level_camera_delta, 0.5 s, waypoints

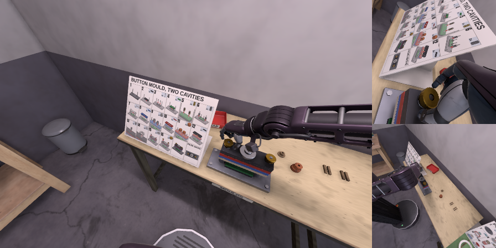R 156 408 300, 0 100 1, -61 -1 79, 27, tips 13 12 104, 13 67 105, 6 37 62, -8 34 55, -18 33 50. Base. Camera 561, 0 72 69, 100 0 0

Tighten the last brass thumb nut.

R500500500500500500488t500507500i500490500m500500500l500500500 B500500500
